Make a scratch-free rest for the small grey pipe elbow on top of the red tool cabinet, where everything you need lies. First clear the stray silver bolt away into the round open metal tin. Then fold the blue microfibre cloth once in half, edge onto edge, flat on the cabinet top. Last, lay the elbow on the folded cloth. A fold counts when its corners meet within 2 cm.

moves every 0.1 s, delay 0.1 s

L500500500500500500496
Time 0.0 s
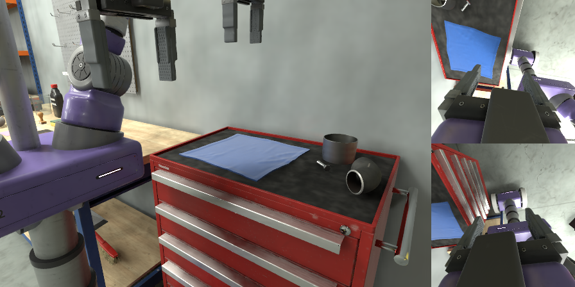C519 R469511338500600500437500422094e397436331 L513496407500600500437500422094e444435437

L506507502500502500500
L514517505500504500489
L523528508500506500500
L530536510500509500494
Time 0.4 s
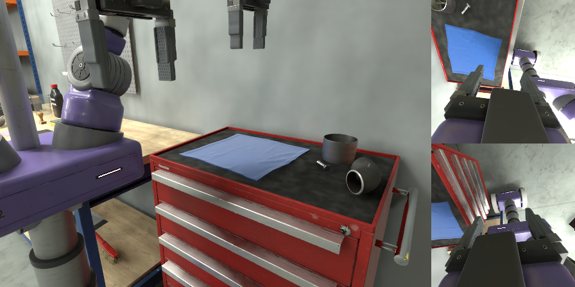C519 R469511338500600500437500422094e397436331 L517501409500600500434500425083e446435436

L534540512500510500500
L534541512500510500493
L534541512500510499500
L534541512500510499494
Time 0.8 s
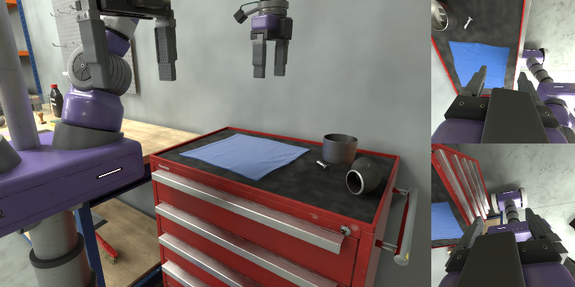C519 R469511338500600500437500422094e397436331 L531518413499600500424500435070e460439431

L534541513500510499500
L535541512500510499493
L535540512500510499500
L534541512500511500494
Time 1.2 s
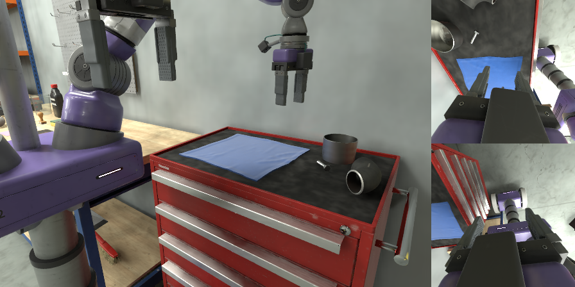C519 R469511338500600500437500422094e397436331 L546536418500600500415500447057e475448427

L534541512500511500500
L535541512500510499493
L535541511500510499500
L534541511500510499496
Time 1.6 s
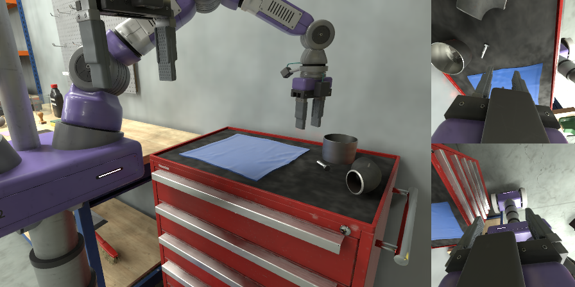C519 R469511338500600500437500422094e397436331 L563556423499600500407499463044e494468426

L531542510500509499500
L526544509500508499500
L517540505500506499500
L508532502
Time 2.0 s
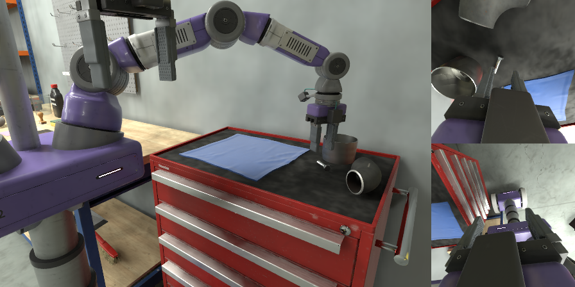C519 R469511338500600500437500422094e397436331 L573572426499600500404499473040e502485426

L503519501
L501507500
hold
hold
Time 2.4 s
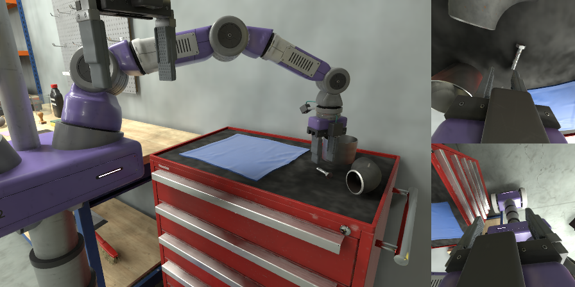C519 R469511338500600500437500422094e397436331 L574579427500600500403500474040e504493425

hold
L499500498
L496500488500501501500
L492500477500502501500
L491501474500502500500
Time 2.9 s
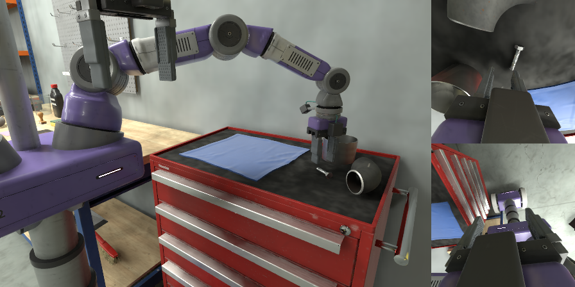C519 R469511338500600500437500422094e397436331 L574579425500600500403500475040e504492425

L492500479500502500500
L496500488
L499500496
hold
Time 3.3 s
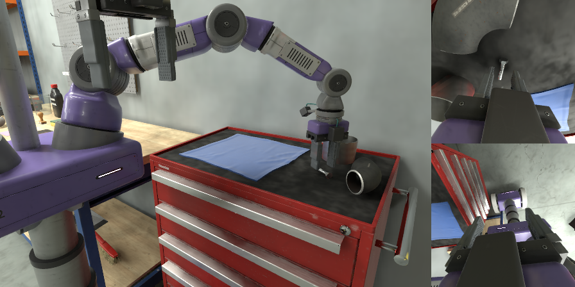C519 R469511338500600500437500422094e397436331 L570579416500600500403500477040e503487421

hold
L502504499500502500500
L503509498500503500500
L503513498
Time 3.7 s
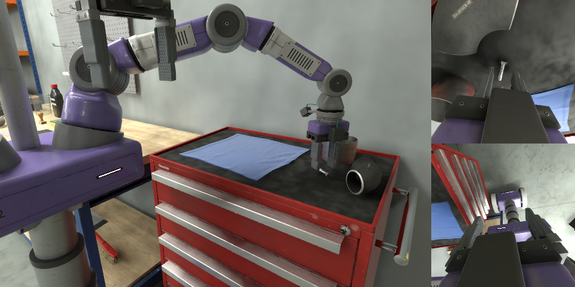C519 R469511338500600500437500422094e397436331 L570579416500600500402500478040e503488421

L501513499500501500500
L500509500
hold
hold
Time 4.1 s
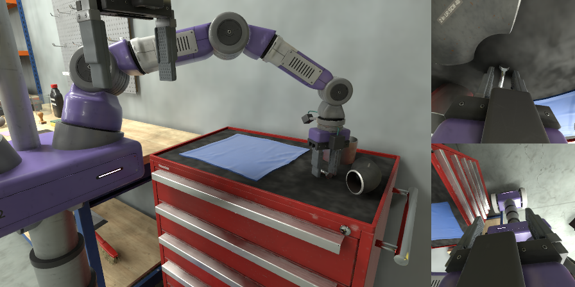C519 R469511338500600500437500422094e397436331 L571584415499600500402499481040e504492420

L500500500500500500460
hold
hold
hold
hold
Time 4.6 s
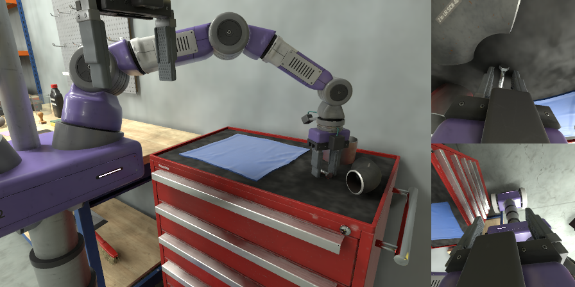C519 R469511338500600500437500422094e397436331 L571584415500600500402500481038e504492421

hold
hold
hold
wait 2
L501487500
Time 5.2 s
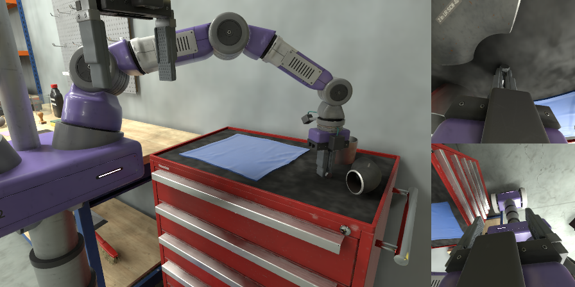C519 R469511338500600500437500422094e397436331 L571584415500600500402500481008e504492421

L502474502500500499500
L505462506500497496500
L508457511500495493500
L513457519501493491500
